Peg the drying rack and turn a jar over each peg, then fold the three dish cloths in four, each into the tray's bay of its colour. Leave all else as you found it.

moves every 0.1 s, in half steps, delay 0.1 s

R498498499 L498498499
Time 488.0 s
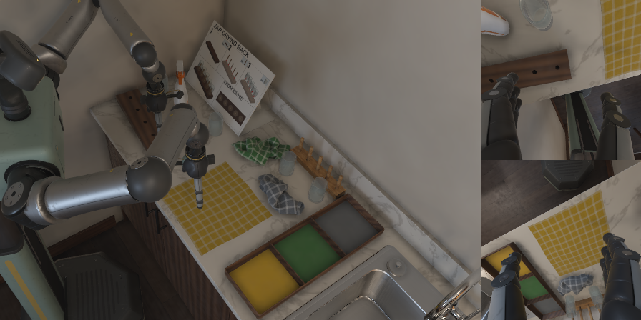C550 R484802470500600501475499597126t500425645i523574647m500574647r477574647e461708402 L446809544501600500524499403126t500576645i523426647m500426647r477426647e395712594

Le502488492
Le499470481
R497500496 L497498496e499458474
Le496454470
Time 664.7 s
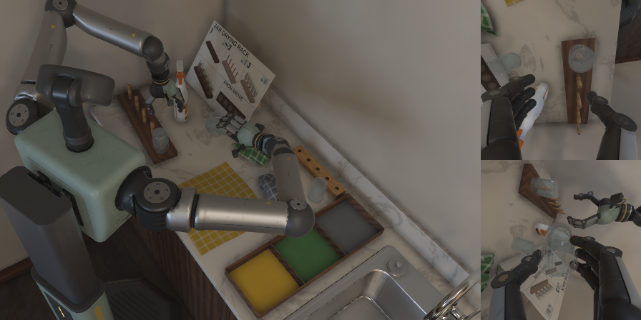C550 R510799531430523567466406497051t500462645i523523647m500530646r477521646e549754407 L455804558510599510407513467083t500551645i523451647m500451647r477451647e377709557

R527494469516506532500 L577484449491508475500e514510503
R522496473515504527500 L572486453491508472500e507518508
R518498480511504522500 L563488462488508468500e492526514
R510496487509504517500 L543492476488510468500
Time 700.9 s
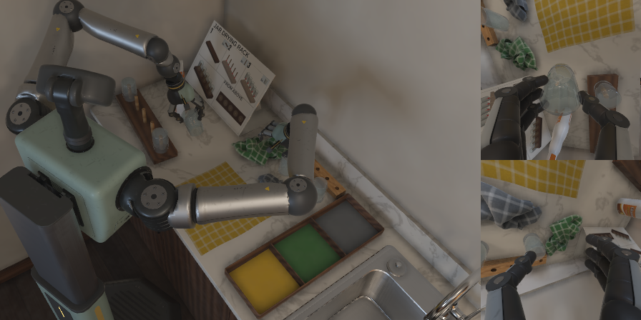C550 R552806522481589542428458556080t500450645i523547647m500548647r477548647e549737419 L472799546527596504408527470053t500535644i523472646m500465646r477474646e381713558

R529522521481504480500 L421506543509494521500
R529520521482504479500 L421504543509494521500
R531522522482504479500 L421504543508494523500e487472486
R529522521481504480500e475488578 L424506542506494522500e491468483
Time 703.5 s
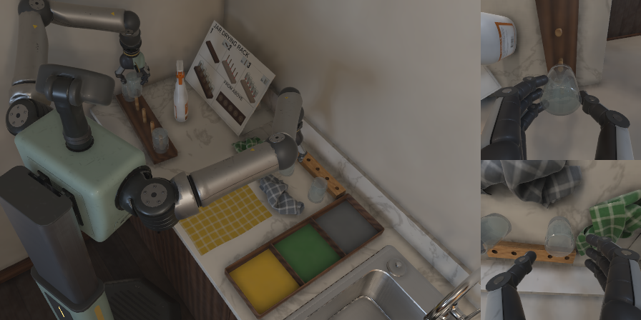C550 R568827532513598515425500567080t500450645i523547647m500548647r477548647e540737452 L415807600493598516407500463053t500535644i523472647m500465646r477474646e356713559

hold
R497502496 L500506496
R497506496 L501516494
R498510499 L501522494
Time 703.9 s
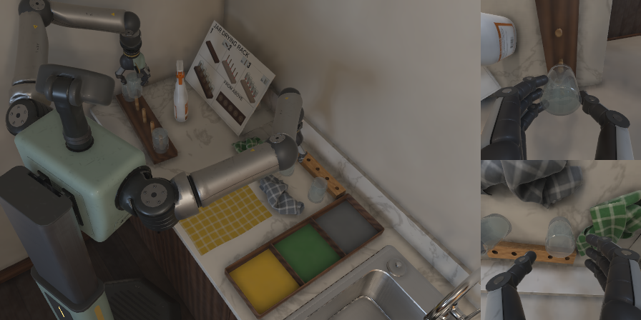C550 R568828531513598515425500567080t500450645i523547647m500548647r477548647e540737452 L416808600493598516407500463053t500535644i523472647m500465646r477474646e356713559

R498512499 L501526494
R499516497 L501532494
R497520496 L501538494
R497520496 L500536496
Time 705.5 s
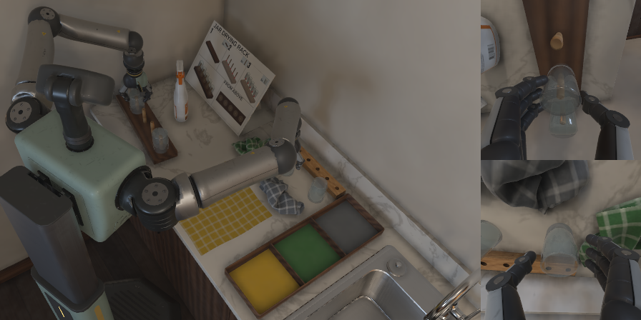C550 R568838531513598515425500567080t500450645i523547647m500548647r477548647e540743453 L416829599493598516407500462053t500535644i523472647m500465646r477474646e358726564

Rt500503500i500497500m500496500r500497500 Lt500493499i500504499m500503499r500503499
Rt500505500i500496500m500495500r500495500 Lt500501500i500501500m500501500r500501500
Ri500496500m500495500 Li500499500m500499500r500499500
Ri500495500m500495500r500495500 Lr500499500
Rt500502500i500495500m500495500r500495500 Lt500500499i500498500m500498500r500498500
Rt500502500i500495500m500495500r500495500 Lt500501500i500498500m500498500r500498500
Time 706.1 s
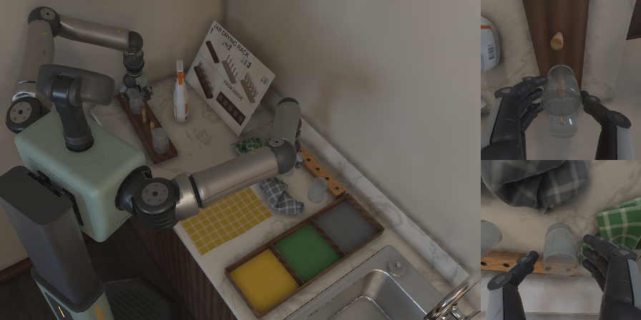C550 R568838531513598514425500567070t500454645i523542647m500542647r477542647e540743453 L416829599493598516407500462056t500537645i523470647m500464646r477473646e358726564

Rt500503500i500495500m500495500r500495500 Lt500505500i500495500m500495500r500494500
Rt500504500i500495500m500495500r500495500 Lt500509501i500489500m500492501r500486500
Rt500504500i500495500m500495500r500495500 Lt500511501i500486500m500489501r500483500
Rt500505500i500495500m500495500r500495500 Lt500511500i500486499m500489500r500485500
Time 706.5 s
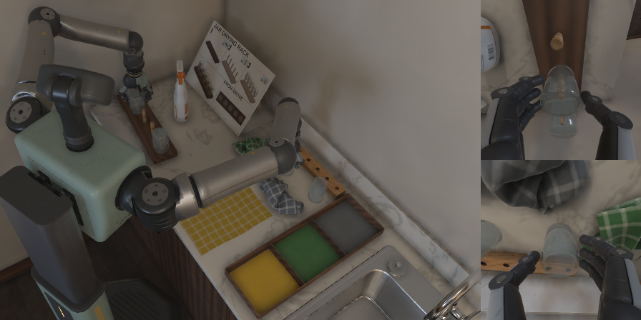C550 R568838531513598514425500567062t500457645i523537647m500537647r477537647e540743453 L416829599493598516407500462067t500542645i523464647m500458647r477464647e358726564

Rt500505500i500495500m500495500r500495500 Lt500506500m500493500
Rt500505500i500495500m500495500r500495500 Li500495500m500498500
Rt500505500i500494500m500499500r500495500 Li500498500m500501500
Rt500500499i500494500m500501500r500494500 Lm500502500
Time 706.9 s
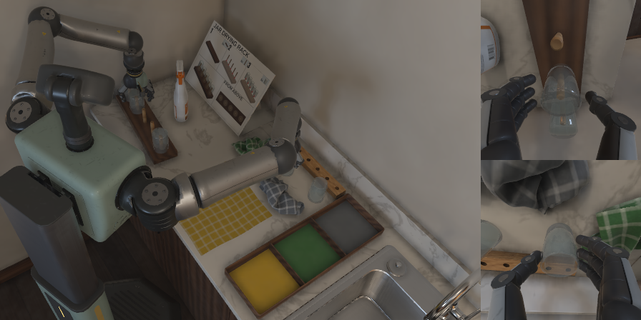C550 R568838531513598515425500567054t500461645i523531647m500533647r477531647e540743453 L416829599493598516407500462082t500550645i523452646m500450647r477453646e358726564

Ri500494500r500494500
Rt500499500i500494500r500494500
Ri500494500r500494500
Ri500494500r500499500
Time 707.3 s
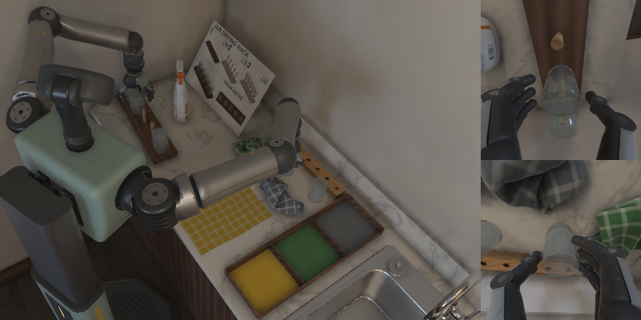C550 R568838532513598515425500567056t500460645i523524647m500534647r477525647e540743453 L416829599493598516407500462081t500550645i523452647m500451647r477452646e358726564

Ri500494500
Rt500503499i500499499m500498499r500497499
Rt500509498i500497498m500496499r500494498
Rt500514498i500495498m500493499r500492498
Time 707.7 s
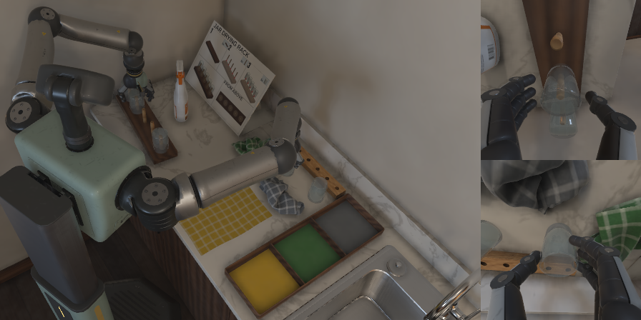C550 R568838531513598514425500567055t500460645i523522647m500533646r477525647e540743453 L416829599493598516407500462081t500550645i523452647m500451647r477452646e358726564

Rt500514498i500493498r500492498
Rt500514498i500493498m500494499r500492498
Ri500492498m500494499r500491498
hold
Ri500493498
R499490497
R499478497
R499462497 L497488498
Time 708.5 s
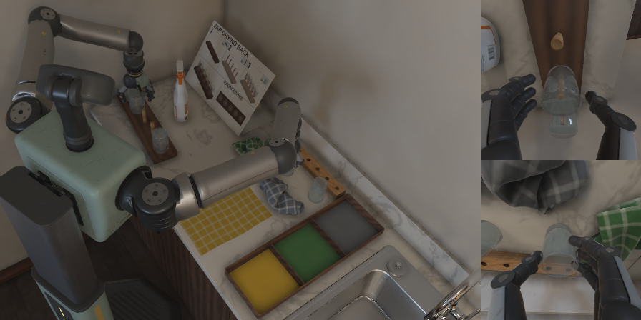C550 R568838531513598514425500567052t500462645i523521646m500532646r477524647e540743453 L416829599493598516407500462081t500550645i523452647m500451647r477452646e358726564

R497446496 L497468498
R496428495 L503446490
R496414495501500503500 L510430478
R491418492507498508500e501464482 L522432462
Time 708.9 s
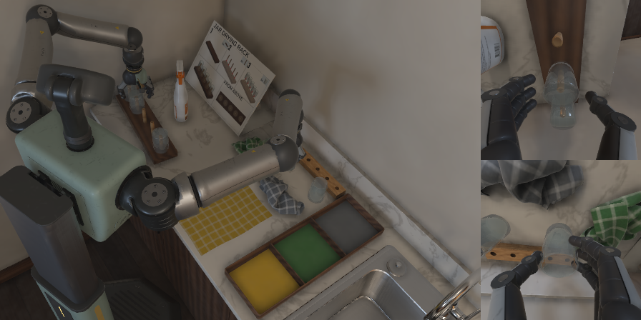C550 R568827531513598515425500567052t500462645i523521646m500532646r477524647e540737451 L417823599494598516407500463081t500550645i523452647m500451647r477452646e357723563

R479432488516496516500e513474457 L537450443e528468491
R473452483520496522500 L545468429e539474492
R473468483523496524500 L550478423e548478492
R472480484525494525500 L550484423e553468486
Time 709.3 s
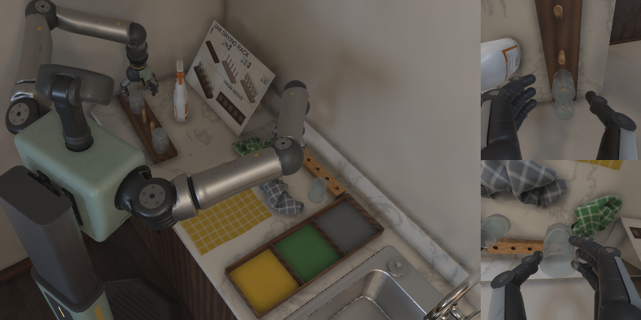C550 R564812530502597524425485564052t500462645i523521646m500532646r477524647e543732441 L424812587494598517407500463081t500550645i523452647m500451647r477452646e361716561

R470482483524494527500 L549484424e555466483
R469480482524494527500 L550484427497502496500e548480488
R468480484525494525500 L556484433496502491500e539492492
R467480486525494525500 L562484439494504485500e532498495
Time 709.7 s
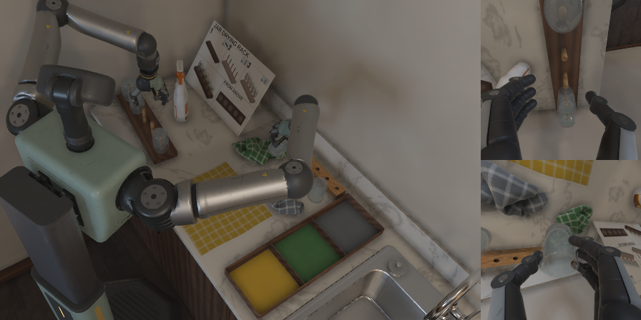C550 R558808527482590541428460557052t500462645i523521646m500532646r477524647e548736426 L436808571494598516407501463081t500550645i523452647m500451647r477452646e371710558

R467480486523494524500 L566484448492506482500e524502498
R467480486523494524500 L569484454491506479500
R467482486524496527500 L571484455492506477500
R466484488525496525500 L571484455492506477500
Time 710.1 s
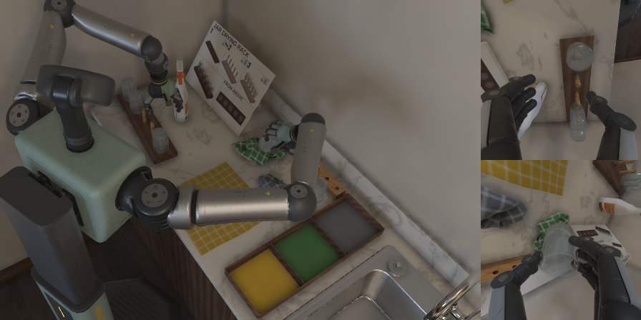C550 R551804524465576555435438545052t500462645i523521646m500532646r477524647e549742413 L452805559507599511407511466081t500550645i523452647m500451647r477452646e376709558

R462486490525494525500 L574484454491506475500
R456488493525494525500 L569484459490508474500
R451492498525494525500 L560486463489510471500
R449494501523494524500 L545488473488510468500
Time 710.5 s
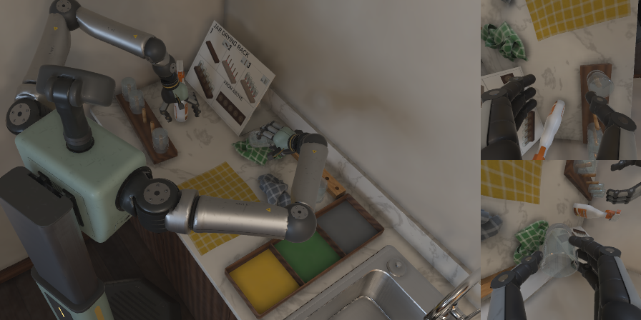C550 R543801522450557566448420530052t500462645i523521646m500532646r477524647e549749403 L469801550525597505408526470081t500550645i523452647m500451647r477452646e379713559

R448494503525494525500 L529492484488508468500
R446494502525496525500 L517496491488508468500
R447496500524496527500 L513498493488510468500
R447496500524494527500 L513496493489510466500
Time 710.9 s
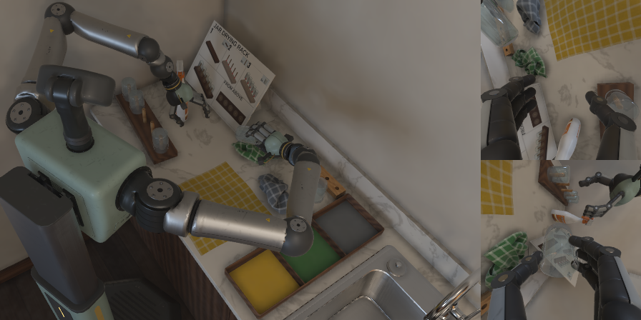C550 R533800523439535571463408513052t500462645i523521646m500532646r477524647e548757398 L477800545547588495414544473081t500550645i523452647m500451647r477452646e371721563

R450496499525494525500 L512496495489510466500
R452496500524496523500 L512498495486510467500
R459496500520496521500 L512498495486508467500
R468496500516498516500e498526512 L512496495488508468500e465548505
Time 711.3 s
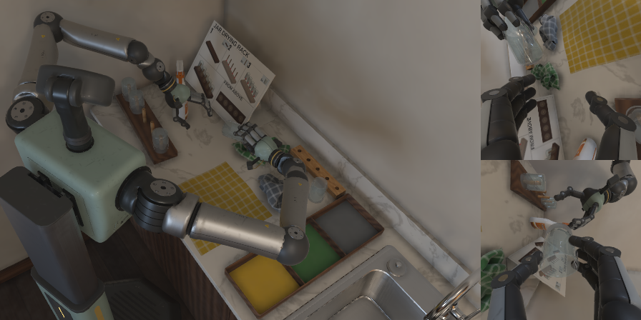C550 R522799523432510573480402495052t500462645i523521646m500532646r477524647e547765397 L481799544566573484425561475081t500550645i523452647m500451647r477452646e360732566

R477496501512498511500 L515496494488510468500e470546504
R484496500507498508500 L515496494488510468500e476550502
L513498493488510468500e481556501
R496498500502500501500e501500507 L515498494488508468500e488552500
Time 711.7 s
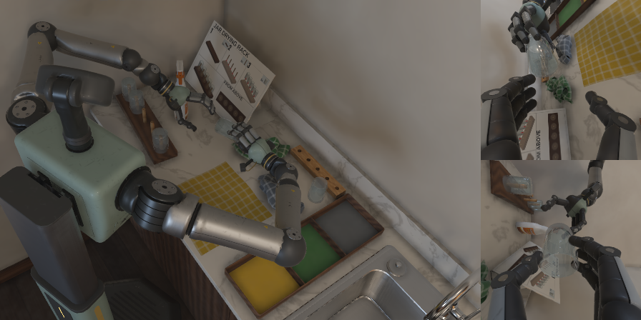C550 R517798523430497572490401486052t500462645i523521646m500532646r477524647e546769398 L485798543580554473440575474081t500550645i523452647m500451647r477452646e353743567

R498496499e501494507 L515498494488508468500e496550500
L515498494488510468500e498552499
L513498493488510468500e505554498
L512498495490508469500e513548498
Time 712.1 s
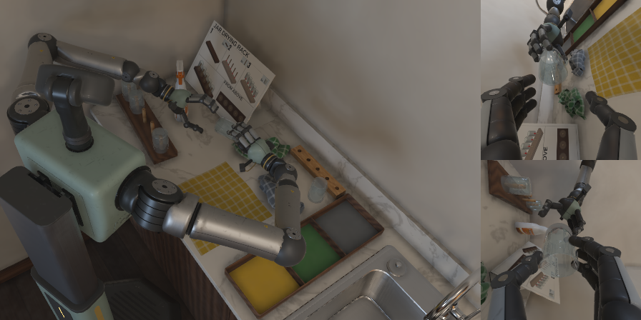C550 R517798524430496572490402486052t500462645i523521646m500532646r477524647e546769398 L489797542588532464457585471081t500550645i523452647m500451647r477452646e351754567

L511500497490506474500
L509498496491506479500
L506498494494504485500
L502496497498502492500
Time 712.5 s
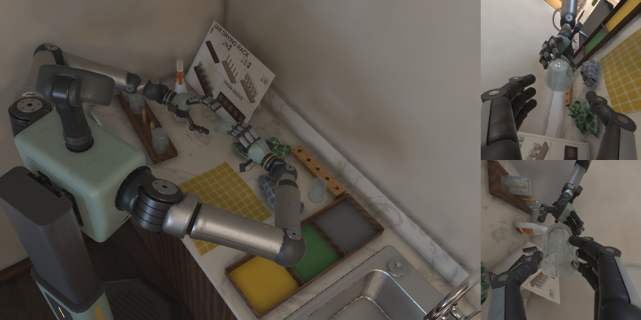C550 R517798524430496572490402486052t500462645i523521646m500532646r477524647e546769398 L492797542590512457472590466081t500550645i523452647m500451647r477452646e353763566

hold
L498498499499500497500
hold
hold
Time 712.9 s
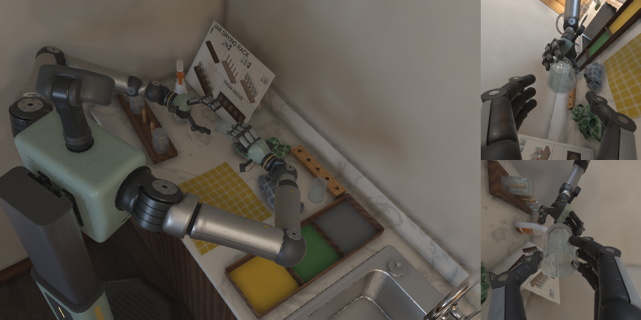C550 R517798524430496572490402486052t500462645i523521646m500532646r477524647e546769398 L492797542590508456476591466081t500550645i523452647m500451647r477452646e354765566

hold
hold
R495498502 L497500498
hold
hold
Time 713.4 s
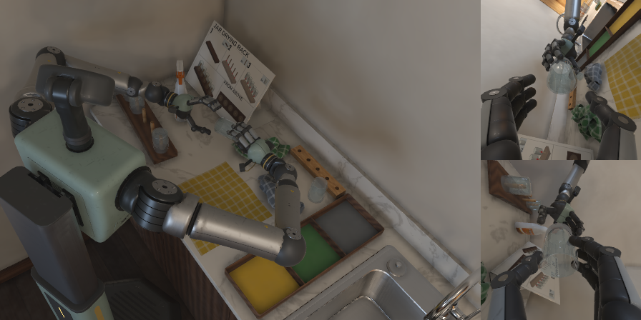C550 R516798524430496572490402486052t500462645i523521646m500532646r477524647e546769398 L492797541590507456476591466081t500550645i523452647m500451647r477452646e354765566

hold
L503498495
L508498491
L515498486
L520500484
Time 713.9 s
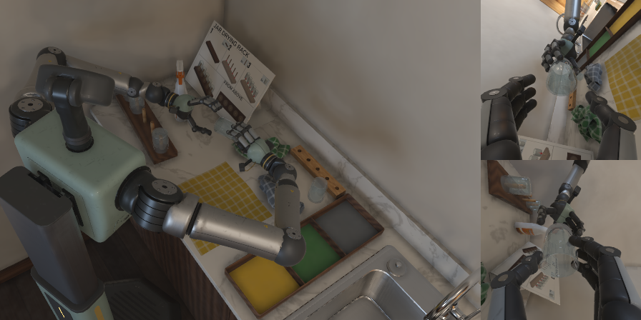C550 R516798524430496572490402486052t500462645i523521646m500532646r477524647e546769398 L494797541590507456476591466081t500550645i523452647m500451647r477452646e355765566

L521500482
Ri500494499m500493499 L521498482
L518498485
L514498487
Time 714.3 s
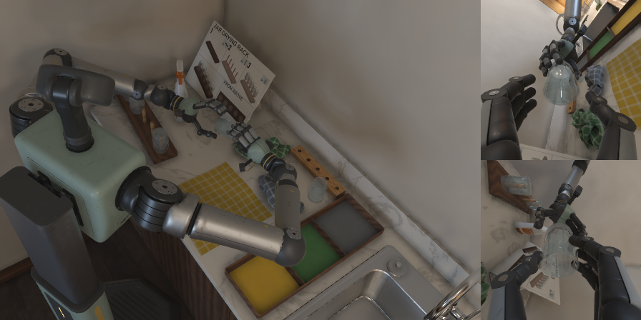C550 R516799524430496572490402486052t500462645i523521646m500532646r477524647e546769398 L499797537590507456476591466081t500550645i523452647m500451647r477452646e360767566

L510498490e520494502
L507498492e515494502
Le509500500
hold
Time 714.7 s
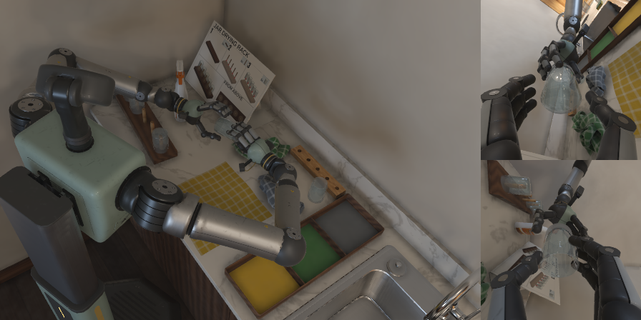C550 R516798524430496572490402486052t500462645i523521647m500532646r477523647e546769398 L502797535590507456476591466081t500550645i523452647m500451647r477452646e363766567

hold
hold
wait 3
L496498500
hold
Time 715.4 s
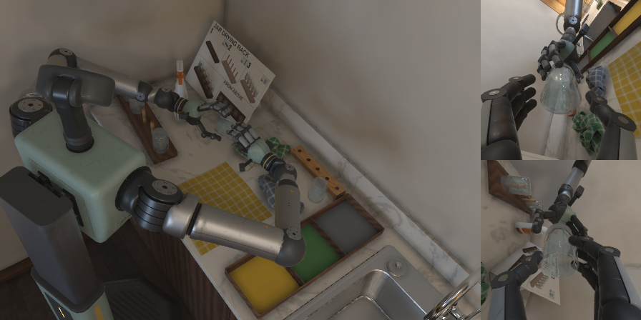C550 R516798524430496572490402486052t500462645i523521647m500532646r477523647e546769398 L502797535590507456476591466081t500550645i523452647m500451647r477452646e363766567

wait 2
Lt500497500i500504500m500503500r500504500
Lt500495500i500505500m500504500r500505500
Li500505500m500504500r500505500
Li500505500m500505500r500505500
Lt500498500i500505500m500505500r500505500
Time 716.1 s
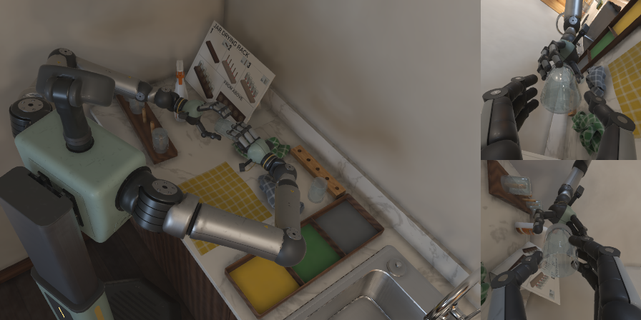C550 R516799524430496572490402486052t500462645i523521647m500532646r477523647e546769398 L502797535590507456476591466074t500546645i523456647m500455647r477457646e363766567

Lt500498500i500505500m500505500r500505500
Lt500496500i500505500m500505500r500505500
Lt500496500i500505500m500505500r500505500
Lt500495500i500505500m500505500r500505500
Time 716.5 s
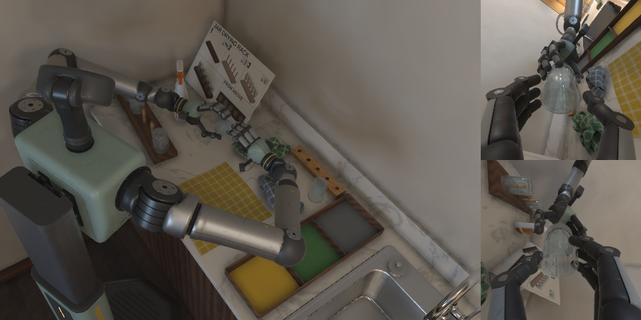C550 R516799524430496572490402486052t500462645i523521647m500532646r477523647e546769398 L502797535590507456476591466067t500544645i523461647m500460647r477462646e363766567

Lt500495500i500505500m500505500r500505500
Lt500495500i500505500m500505500r500505500
Lt500495500i500505500m500505500r500505500
Lt500495500i500505500m500500499r500505500
